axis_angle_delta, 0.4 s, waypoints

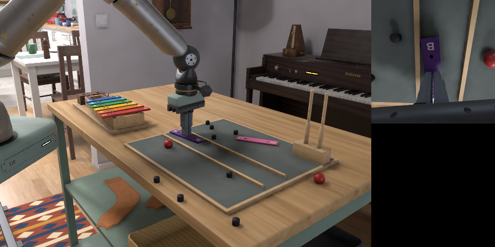R 528 266 827, 0 1 -100, -52 -85 0, 3. Base. Camera 776 -670 1186, -24 91 -32, 97 26 0

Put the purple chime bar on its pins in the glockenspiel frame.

position: 0.1 -0.9 -0.3; rotation: 0.63 -0.59 -0.51 0.1; gripper: 0.6
base: 0.0 0.0 0.0
